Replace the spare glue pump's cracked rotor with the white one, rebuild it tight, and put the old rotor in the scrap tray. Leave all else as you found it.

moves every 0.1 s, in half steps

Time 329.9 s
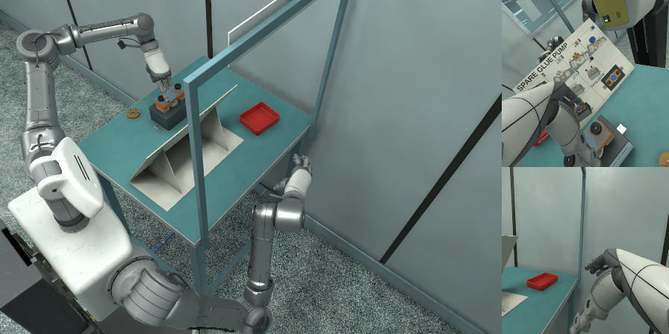C554 R543764443479570568561455565104t509490633i525612635m507613635r489613631e516810341 L430763532500600500442500582072t509510633i516391635m506453581r489457571e349703502

L413518516500482500500t502489501i500507500e443500480
L403520520500478500500t502490500i500509500
L404522518500478500500t502490498i500510500
L408526518500480500500t502490494i500510496
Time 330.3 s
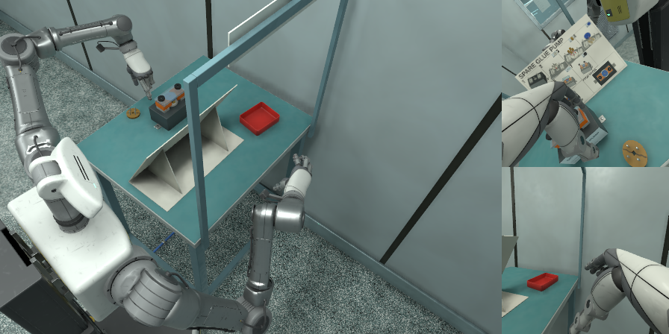C554 R542764443479570568561455565104t509490633i525612635m507613635r489613631e516810341 L409769537500600500430500572051t511494634i516402636m506453580r489457571e335703497

L423540515500482500500t503490492i500510493
L447564510499488502500t501495495i499508492
L470580504500494500500t501496495i500504495
L488582500t500498499i500501500e512516511
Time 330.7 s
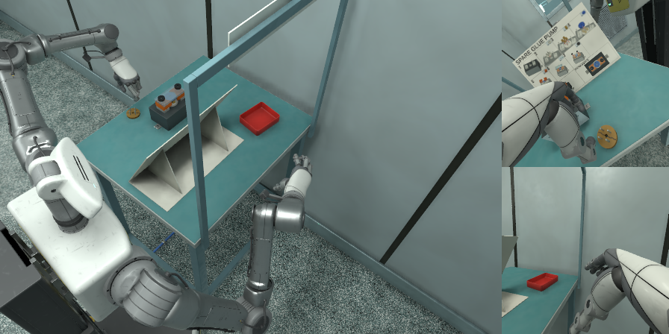C554 R543764443479570568561455565104t509490633i525612635m507613635r489613631e516810341 L397782540500600499424501565035t514484626i516414627m506453580r489457571e329707495

L496562498502498501500t500495500i501504501m500500499r500500499
L500528496t500500499i500502498m501500500r500500501
Lt499500501i500502499m501500500r500500501
Lt500495500i501506498m500500497r500500498
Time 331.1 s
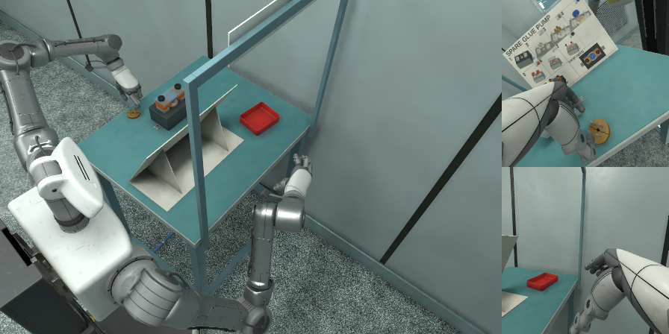C554 R543764443479570568561455565104t509490633i525612635m507613635r489613631e516810341 L397790540500600500423500564032t514483625i517417626m507453580r489457572e330708496

L501498498t500500499i500498500m499500500r500500499
Lt500497499i500502499m499500500
Lt500503499i499496499m500500502r500500501
L499496497t500499500i500501500
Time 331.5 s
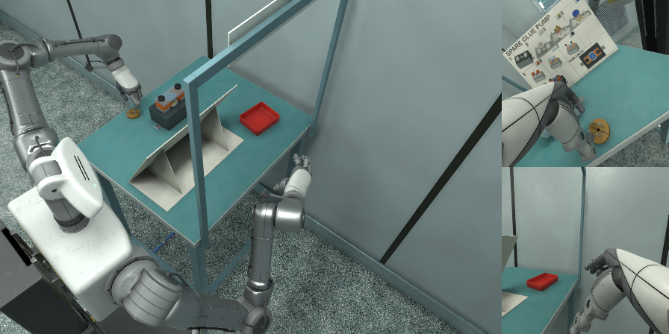C554 R543764443479570568561455565104t509490633i525612635m507613635r489613631e516810341 L397790540500600500423500564029t514480625i517418626m506453579r489457571e330708496

Lt500502499i500498499r500500501
hold
L499500497
L499524497500498500500
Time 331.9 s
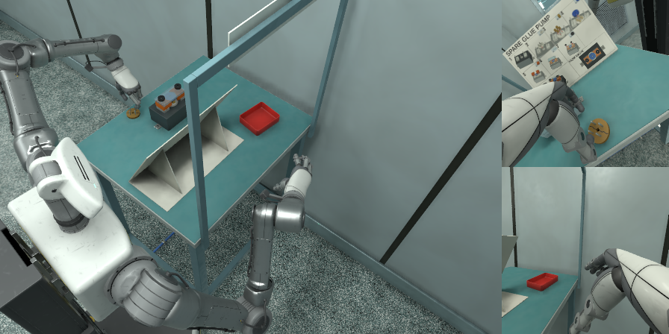C554 R543764443479570568561455565104t509490633i525612635m507613635r489613631e516810341 L397791540500600500423500564032t514482624i517416625m507453580r489457571e330708496

L500548496500494500500
L499550497500494500500
L499538497
L499526497
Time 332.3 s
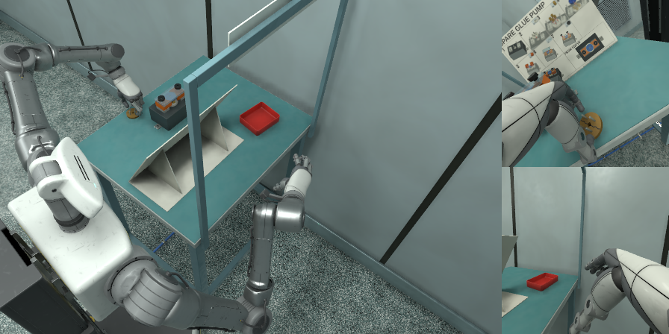C554 R543764443479570568561455565104t509490633i525612635m507613635r489613631e516810341 L397800540500600500421500562032t514482624i517416625m507453580r489457571e331711498

L500518496
L500510496
hold
hold
hold
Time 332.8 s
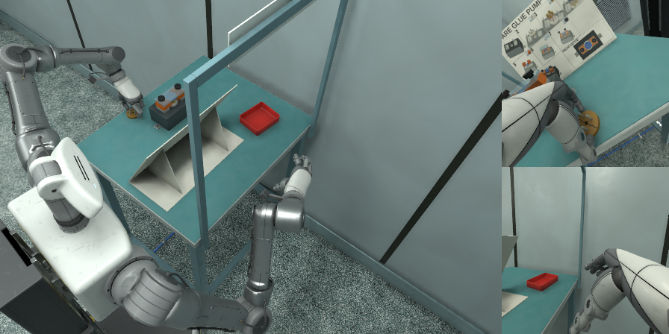C554 R543764443479570568561455565104t509490633i525612635m507613635r489613631e516810341 L397803540500600500421500562032t514482623i517416625m507453580r489457571e332712498

Li500503499
Li500505499
hold
Lt500497499i500501499
Lt501493498i501503498m500500498r500500498
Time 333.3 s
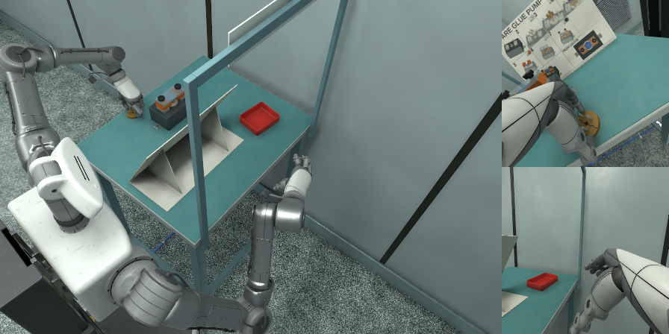C554 R543764443479570568561455565104t509490633i525612635m507613635r489613631e516810341 L397803540500600500421500562030t514483623i517420624m507453580r489457571e332712498

Lt501493499m500500497r500500497
Lt500495499i500504500m500500497
L501498498t500495499i500505499m500500497r500499497
Lt500494499i500506499m500500497
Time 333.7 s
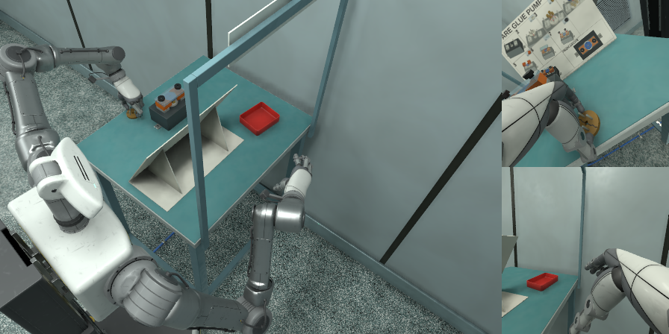C554 R543764443479570568561455565104t509490633i525612635m507613635r489613631e516810341 L397803540500600500421500562028t515480622i517420623m507453577r489456568e332712498

Lt500493499i501507499m500500497r500499498
Lt500492498i501508498r500499498
Lt500491498i501509498m500500498
Lt501490498i502510497m500500498r500500498
Lt501489498i502511497r500500498
Lt501488498i502512497m500499498
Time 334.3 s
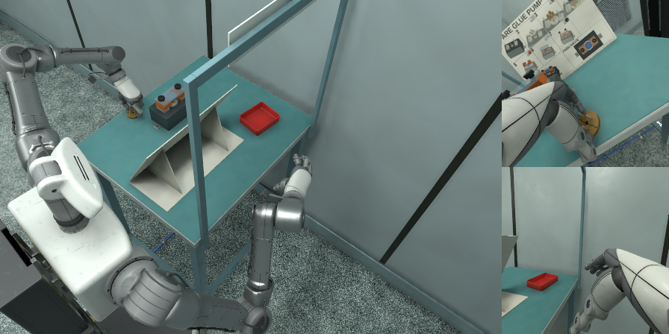C554 R543764443479570568561455565104t509490633i525612635m507613635r489613631e516810341 L397803540500600500421500562028t515480622i517420623m507453572r489455564e332713498

Lt501487498r500499498
Lt501486497i502513496m500500498
L499492497t501485497i502514496m500500498
L499474497t501485497i502515496r500500499
L499460497t501484496i502516495
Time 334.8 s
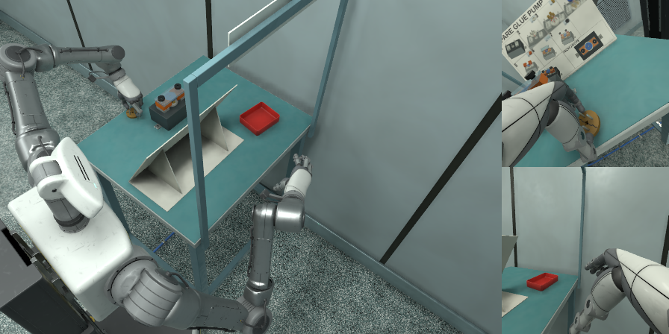C554 R543764443479570568561455565104t509490633i525612635m507613635r489613631e516810341 L397801540500600500421500562028t515480623i517420623m507452569r489454562e331712498

L500454496t501484497m500500499r500499498
L502456496t501484497
L501456498t501484497
L501448498t501484496e498482495
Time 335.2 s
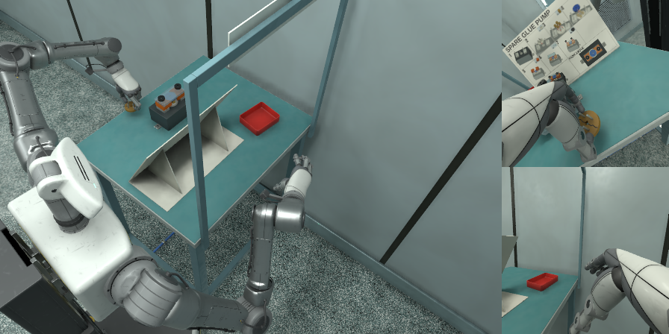C554 R543764443479570568561455565104t509490633i525612635m507613635r489613631e516810341 L397792540500600500421500562028t515480623i517420624m507452568r489453560e329709496

L501432498500498500500t501484496m500499499
L505420503500490500500t501484496
L511412508500480500500t501484496
L516414516500474500500t501484496
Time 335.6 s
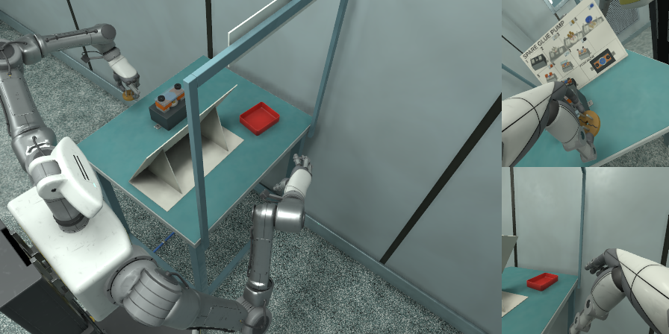C554 R543764443479570568561455565104t509490633i525612635m507613635r489613631e515810341 L398776541500600500417500556028t515480623i517420624m507451567r489453560e326705493

L519426520500470500500t501484496
L519438520500466500500t501484496
L520442518500466500500t501484496
L520442518500468500500t501484496
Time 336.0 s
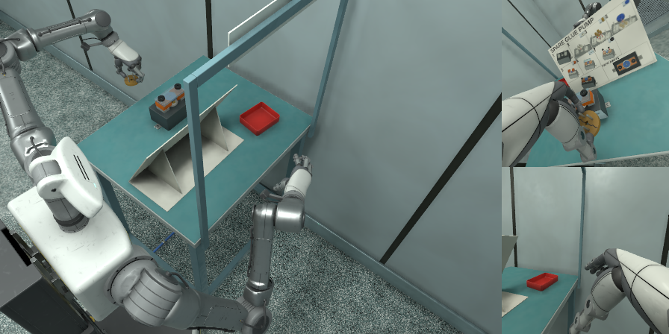C554 R543764443479570568561455565104t509490633i525612635m507613635r489613631e516810341 L402762546500600500406500534028t515480623i517420624m507451567r489453560e325702491

L520442518500468500500t501484496
L516452513501472498500t501484496
L508476507t501484496
Lt501484496
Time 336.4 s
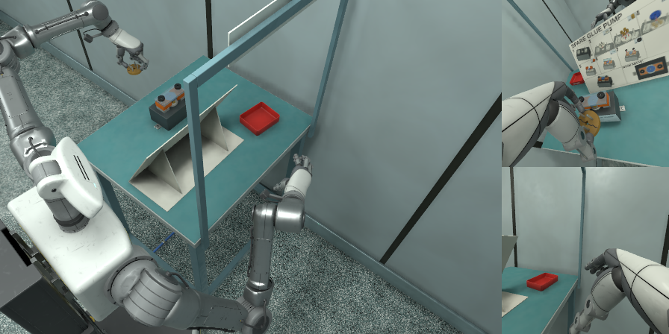C554 R543764443479570568561455565104t509490633i525612635m507613635r489613631e516810341 L405753549500600500401500517028t515480623i517420624m507451567r489453560e325701491

L499498497500500500500t501484496
Lt501484496
L500496496t501484496
R500496496 L500494496t501484496e506492501
R499488497e501490503 L500486496t501484496e506484501
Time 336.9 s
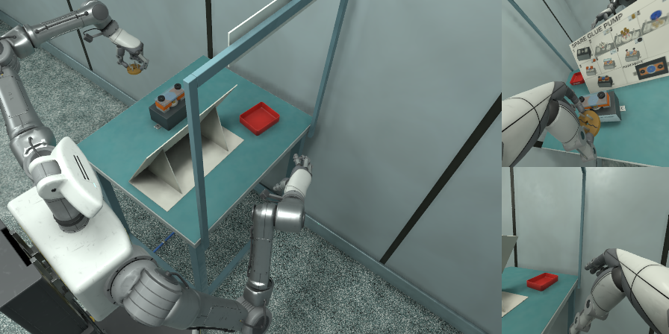C554 R543764443479570568561455565104t509490633i525612635m507613635r489613631e516810341 L405753549500600499401500517028t515480623i517420624m507451567r489453560e325700490

R499476497e501478503 L501474498t501484496e505476503
R499464497e499466502 L499464497t501484496e505466503
R500454496e501456503 L499454497t501484496e505458503
R500446496e506450506 L500444496t501484496e505454503
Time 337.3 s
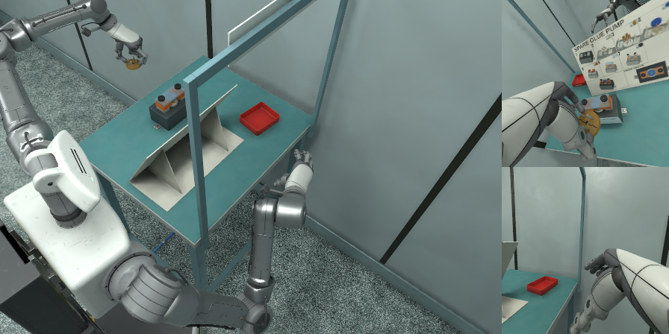C554 R543758443479570568561455565104t509490633i525612635m507613635r489613631e516803342 L405748549500600499401500517028t515480623i517420624m507451567r489453560e325693490

R502448496e507452504 L500446496t501484496e505456503
R501454498e503456504 L500452496t501484496e505458503
R499456497e501458503 L499456497t501484496e505458503
R499456497e501458503 L499456497t501484496e505460503
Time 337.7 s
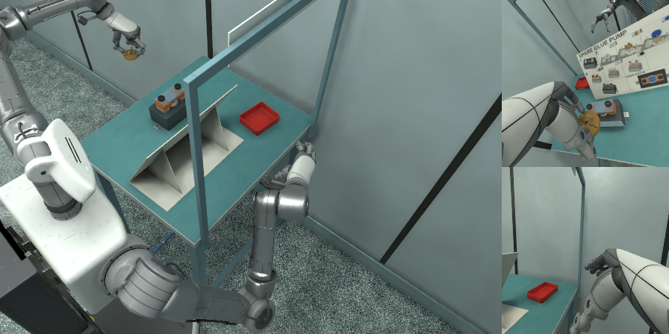C554 R543747443479570568561455565104t509490633i525612635m507613635r489613631e517793342 L405736549500600500401500517028t515480623i517420624m507451567r489453560e325684490

R500460496e500460500 L499458497t501484496e504462505
R500460496e499460502 L500458496t501484496e505460503
R499462497e499460502 L502460496t501484496e505460503
R499460497e499460502 L502458496t501484496e505460503
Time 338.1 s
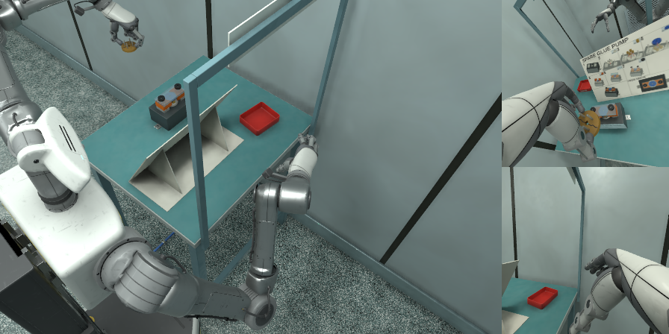C554 R543738443479570568561455565104t509490633i525612635m507613635r489613631e517785342 L405727549500600500401500517028t515480623i517420624m507451567r489453560e325675490

R502460496e499460502 L499458497t501484496e505460503
R500456496e501458503 L499456497t501484496e505460503
R499456497e501458503 L500456496t501484496e505460503
R499458497e501458503 L500456496t501484496e505460503
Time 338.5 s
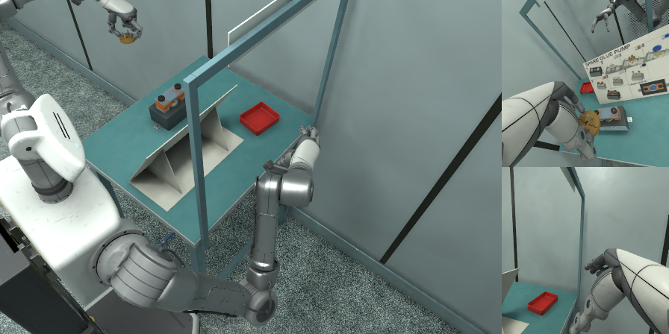C554 R543729443479570568561455565104t509490633i525612635m507613635r489613631e517776342 L405719549500600500401500517028t515480623i517420624m507451567r489453560e325667490

R499460497e499460502 L500458496t501484496e505460503
R500464496e497462501 L499462497t501484496e504460505
R500472496e493466496 L499470497t501484496e504462505
R500482496e495478497 L500482496t501484496e504476505
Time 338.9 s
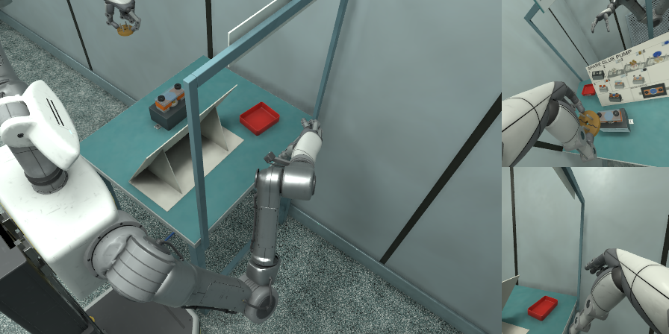C554 R543722443479570568561455565104t509490633i525612635m507613635r489613631e516768341 L405711549500600500401500517028t515480623i517420624m507451567r489453560e325658490

Lt501484496
R501498498 Lt501484496
Lt501484496
Lt501484496
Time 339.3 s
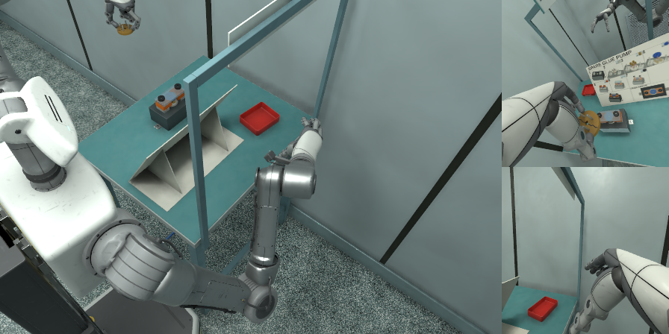C554 R543722443479570568561455565104t509490633i525612635m507613635r489613631e516767341 L405711549500600499401500517028t515480623i517420624m507451567r489453560e325657490

Lt501484496
Lt501484496 B500497497
Lt501484496 B499487487
Lt501484496 B499473474
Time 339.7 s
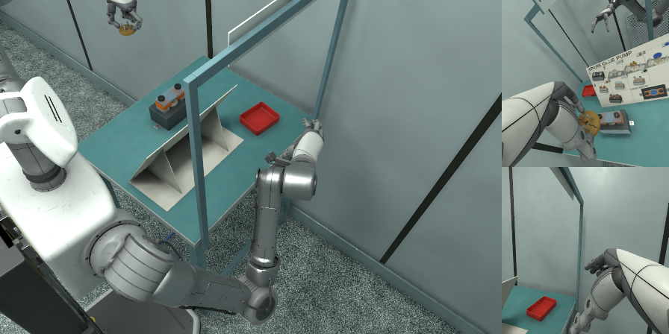C554 R544721440480570568562455564104t509490633i525612635m507613635r489613631e517767338 L409711549501600499402501518028t515480623i517420624m507451567r489453560e328657490

Lt501484496 B498460461
Lt501484496 B497449451
Lt501484496 B495442443
Lt501484496 B495439440
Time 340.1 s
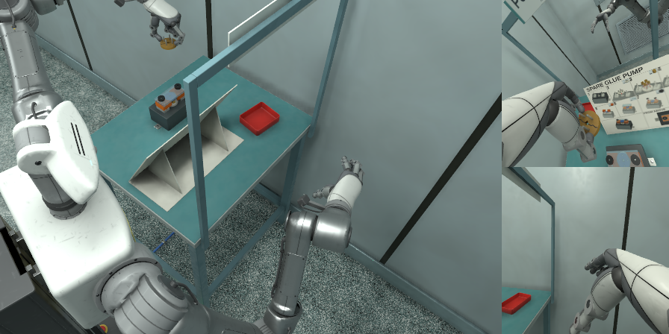C554 R570722402489570571571455555104t509490633i525612635m507613635r489613631e526767306 L450710528500600500405500532028t515480623i517420624m507451567r489453560e360657483

Lt501484496 B495439439
Lt501484496 B496443444
Lt501484496 B496450451
Lt501484496 B497461461
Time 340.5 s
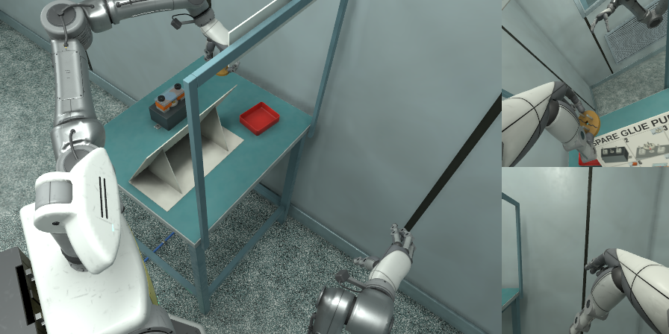C554 R590722355501570572579455542104t509490633i525612635m507613635r489613631e532767267 L493710499500600500412500547028t515480623i517420624m507451567r489453560e397657469

Lt501484496 B499474474
Lt501484496 B500488488
Lt501484496
Lt501484496
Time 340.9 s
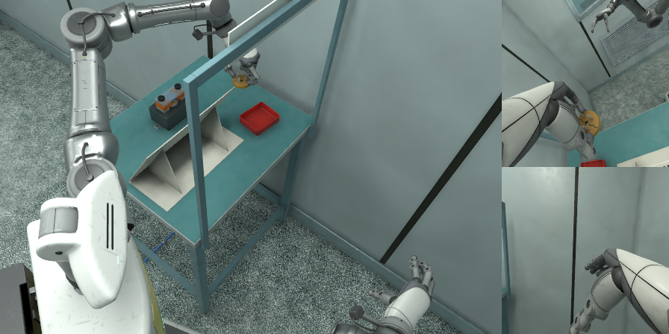C554 R594721340504570572581455539104t509490633i525612635m507613635r489613631e532767256 L504710489500600500414500551028t515480623i517420624m507451567r489453560e407657464

Lt501484496
Lt501484496
Lt501484496
Lt501484496
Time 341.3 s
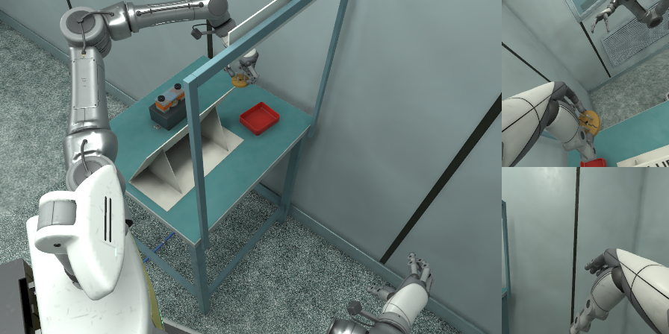C554 R593721341505570571581455539104t509490633i525612635m507613635r489613631e532767256 L503711490500600499414500551028t515480623i517420624m507451567r489453560e407657464

Lt501484496
Lt501484496
Lt501484496
L503498499500498500500t501484496
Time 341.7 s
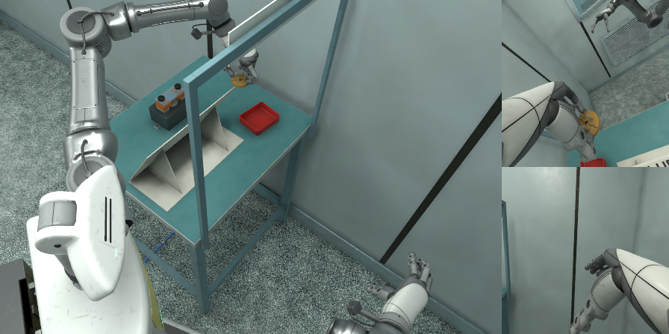C554 R593721342505570571581455539104t509490633i525612635m507613635r489613631e532767256 L503711490500600499414500551028t515480623i517420624m507451567r489453560e407657464

L526510519500478500500t501484496
L555526546500456500500t501484496
L568536563500446500500t501484496
L573538567503442499500t501484496
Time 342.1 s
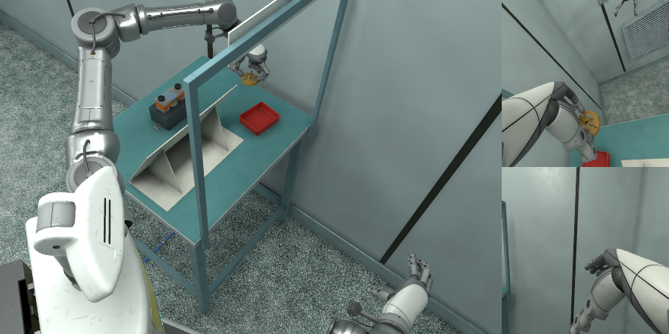C554 R593721341505570571581455539104t509490633i525612635m507613635r489613631e532767256 L513716499499600498404500527028t515480623i517420624m507451567r489453560e415658466

L571536566503442499500t501484496e567502507
L570536564503442499500t501484496
L570534564505442498500t501484496
L571536562505442498500t501484496
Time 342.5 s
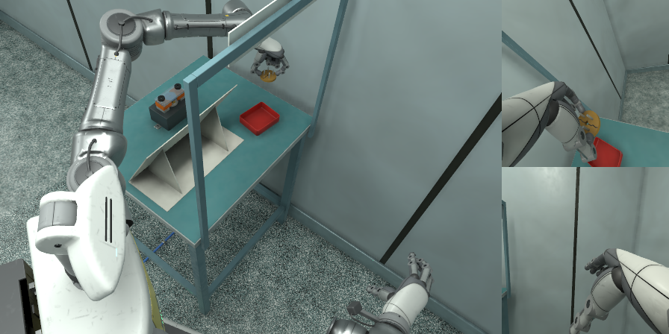C554 R593721341505570571581455539104t509490633i525612635m507613635r489613631e532767256 L528724513499600498401499485028t515480623i517420624m507451567r489453560e429660467

L572536565504442497500t501484496
L571538566503442499500t501484496
L559548562504438500500t501484496e613524485
L544560556504434500500t501484496e606530478
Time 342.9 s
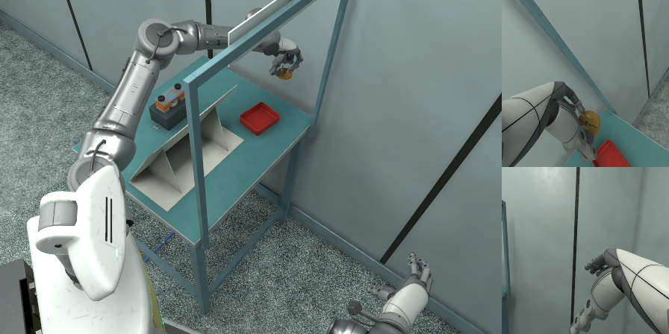C554 R594721341505570571581455539104t509490633i525612635m507613635r489613631e532767256 L542732526499600497413498450028t515480623i517420624m507451567r489453560e451664465

L513574539505438498500t501484496e574530486
L477586521505442498500t501484496e531528497
L456590510505446498500t501484496e503534506
L449594506503450499500t501484496e498554512
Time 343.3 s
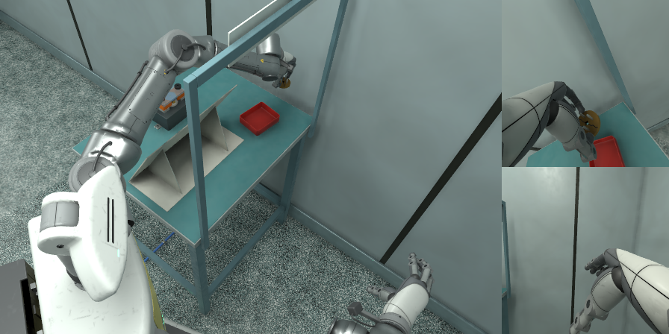C554 R594721341504570571581455539104t509490633i525612635m507613635r489613631e532767256 L541751534500600499448499415028t515480623i517420624m507451567r489453560e458670464

L450596504502452501500t501484496e502560508
L451594505502452501500t501484496e516558504
L454592505501450498500t501484496e520554497
L452590504501450498500t501484496
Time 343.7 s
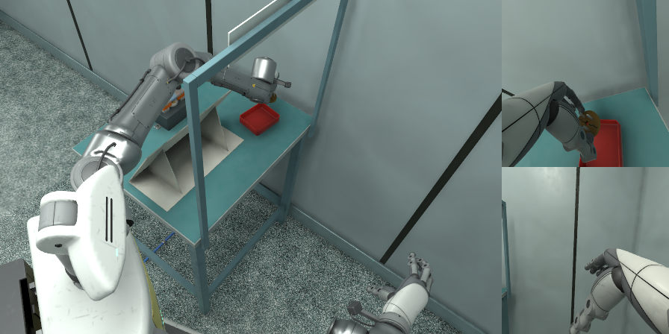C554 R594721341505570571581455539104t509490633i525612635m507613635r489613631e532767256 L531772536500600499481499402028t515480623i517420624m507451567r489453560e459681465

L453584502502454501500t501484496
L458574502502460501500t501484496
L473546499502476501500t501484496
L490516497500490500500t501484496
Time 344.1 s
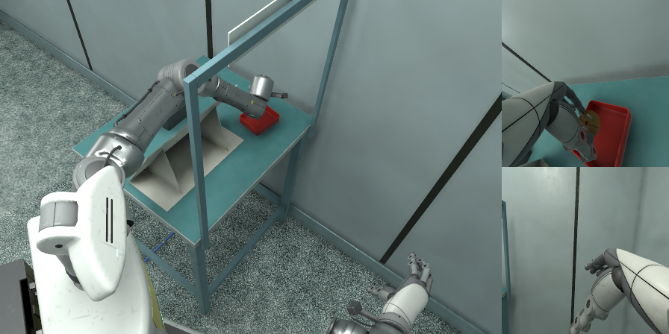C554 R593721342505570571581455539104t509490633i525612635m507613635r489613631e532767256 L523788537500600500509500400028t515480623i517420624m507451567r489453560e462691464

Lt501484496
Lt501484496
Lt501484496
Lt501484496
Lt501484496
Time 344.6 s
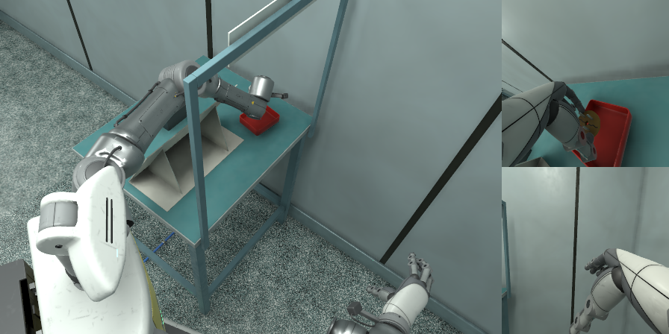C554 R593721341505570571581455539104t509490633i525612635m507613635r489613631e532767256 L523788537500600499510499400028t515480623i517420624m507451567r489453560e462692464

Lt501484496
Lt501484496
Lt501484496
L497494496t501484496
Lt501484496
Lt501484496
Lt501484496
Lt501484496
Lt501484496
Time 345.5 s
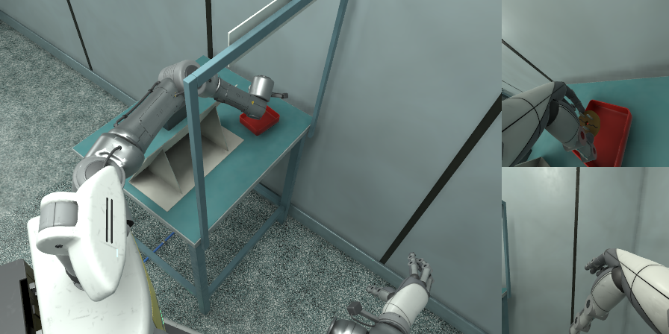C554 R593721341505570571581455539104t509490633i525612635m507613635r489613631e532767256 L523788537500600499510499400028t515480623i517420624m507451567r489453560e462692464

L500510496t501484496
L504542493t501484496
L505560491t501484496e533556482
L503550495t501484496
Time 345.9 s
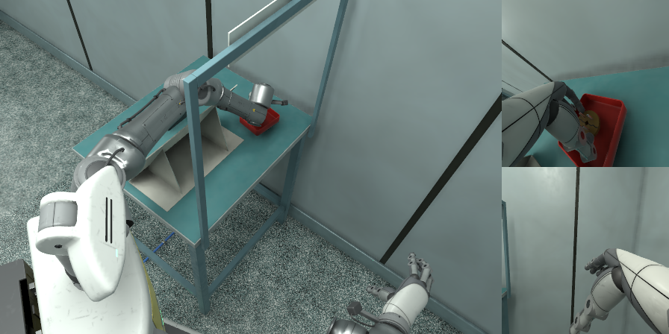C554 R594721341505570571581455539104t509490633i525612635m507613635r489613631e532767256 L524797536500600499510499400028t515480623i517420624m507451567r489453560e465698462

L500528496t501484496
L496518495t501484496
L497510496t501484496
Lt501484496
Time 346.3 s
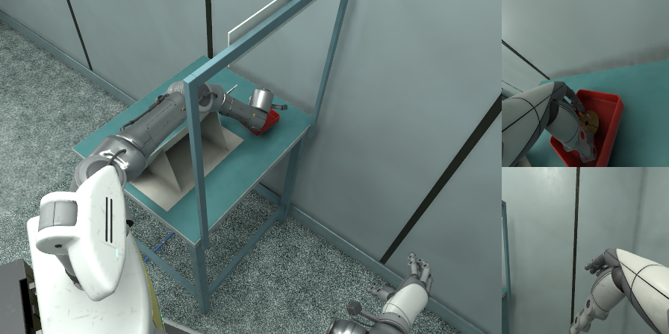C554 R593721341505570571581455539104t509490633i525612635m507613635r489613631e532767256 L524802536500600499510499400028t515480623i517420624m507451567r489453560e467703461

L498498495502500501500t501484496
Lt501484496
Lt501484496
Lt501484496
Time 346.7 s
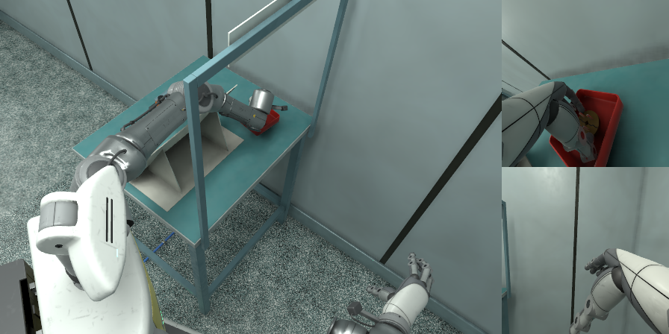C554 R594721341505570571581455539104t509490633i525612635m507613635r489613631e532767256 L524802536500600500510500400028t515480623i517420624m507451567r489453560e467703461

Lt501484496
Lt501491498i501509497
Lt500499500i500501500
L499496497t500501501i500499500
hold
L497496496t500502502i500498500
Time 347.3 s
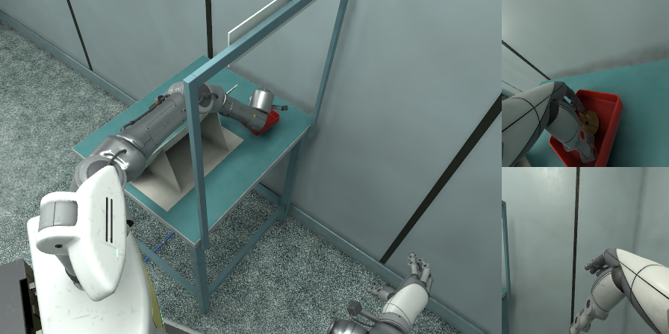C554 R593721341505570571581455539104t509490633i525612635m507613635r489613631e532767256 L524802536500600500510500400030t514481624i517419624m507451567r489453560e468703461

Lt499503502i499495503m500501505r500502504
Lm500502508r500501505
L497494496i500497502m500502508r500501506
L497484496t500501500m500500506r500501506
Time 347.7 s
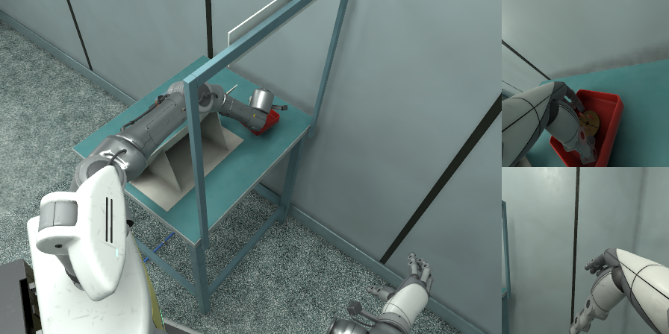C554 R593721341505570571581455539104t509490633i525612635m507613635r489613631e532767256 L524802536500600500510500400034t514483626i516414626m507453575r489455565e467703461

L497466496m500500505r500501505
L497442496r500501504
L498418495r500501502
L498400495e483428511
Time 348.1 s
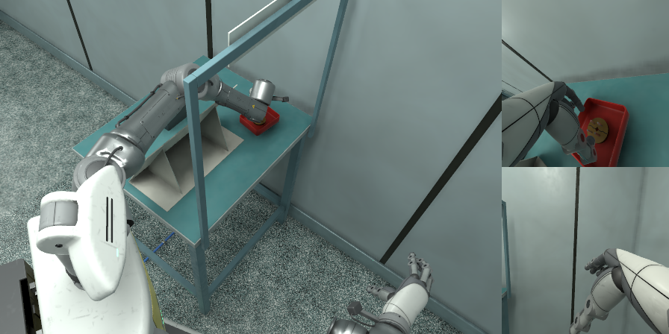C554 R593721341504570571581455539104t509490633i525612635m507613635r489613631e532767256 L524788536500600500510500400034t514484625i516414626m507453580r489456571e463694463

L499392497e485428506
L499410497e487446502
L497452496
L499486497
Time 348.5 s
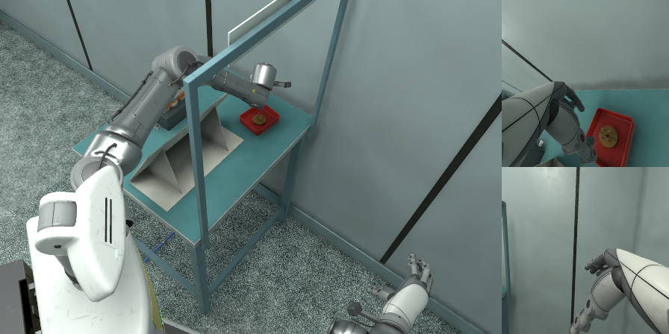C554 R593721341505570571581455539104t509490633i525612635m507613635r489613631e532767256 L524774536500600500510500400034t514484625i516414626m507453580r489456571e459681465

hold
hold
hold
hold
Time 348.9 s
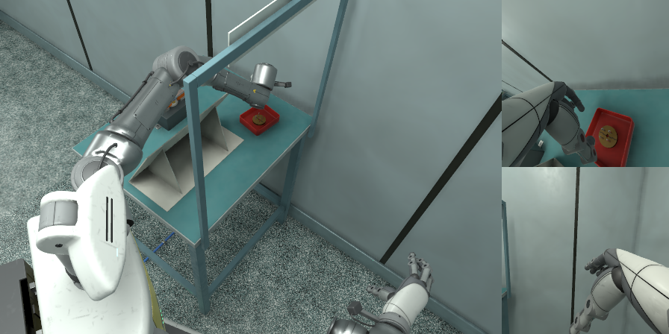C554 R594721342504570571581455539104t509490633i525612635m507613635r489613631e532767256 L524774536500600500510500400034t514484625i516414626m507453580r489456571e460682465

hold
hold
hold
hold
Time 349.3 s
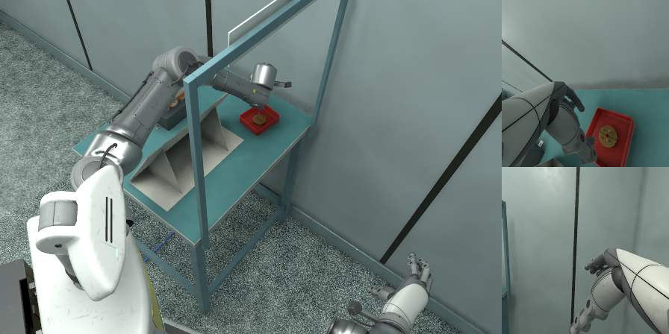C554 R593721341505570571581455539104t509490633i525612635m507613635r489613631e532767256 L524774536500600500510500400034t514484625i516414626m507453580r489456571e460682465

hold
hold
hold
hold
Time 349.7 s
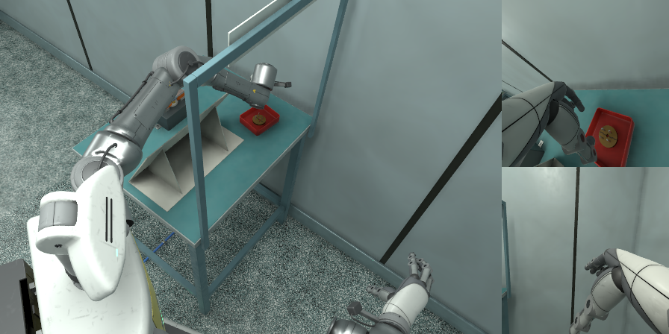C554 R593721341505570571581455539104t509490633i525612635m507613635r489613631e532767256 L524774536500600500510500400034t514484625i516414626m507453580r489456571e460682465

done
